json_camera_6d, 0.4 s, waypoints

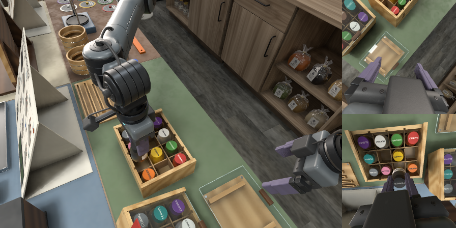R -82 77 554, -1 64 77, 56 64 -53, 33. L 239 122 484, -37 40 84, 54 -64 54, 94. Base. Camera 1415, 1 -64 -77
{"right": {"position": [-0.082, 0.077, 0.554], "rotation": [0.828, -0.424, 0.367, 0.561, 0.637, -0.529], "gripper": 0.033}, "left": {"position": [0.239, 0.122, 0.484], "rotation": [-0.757, -0.653, -0.021, 0.540, -0.642, 0.544], "gripper": 0.094}, "base": [0.000, 0.000, 0.000]}

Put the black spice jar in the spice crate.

{"right": {"position": [-0.082, 0.081, 0.556], "rotation": [0.823, -0.429, 0.372, 0.568, 0.639, -0.519], "gripper": 0.029}, "left": {"position": [0.239, 0.122, 0.484], "rotation": [-0.757, -0.653, -0.021, 0.540, -0.642, 0.544], "gripper": 0.094}, "base": [0.000, 0.000, 0.000]}
